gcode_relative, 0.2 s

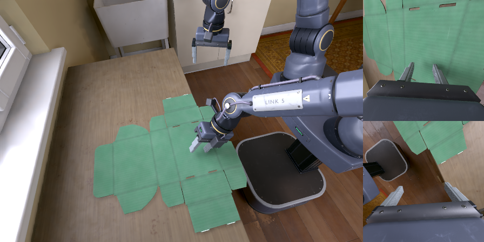R 441 -247 162, 0 0 -100, 91 -42 0, 110. L 569 47 34, 46 0 -89, -89 0 -46, 49. Base. Camera 673 332 612, -10 -58 -81, -97 24 -5

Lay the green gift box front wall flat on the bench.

T2 G91 G1 X-20.3 Y-0.1 Z4.3 A0.0 B-2.3 C0.0 S51.6
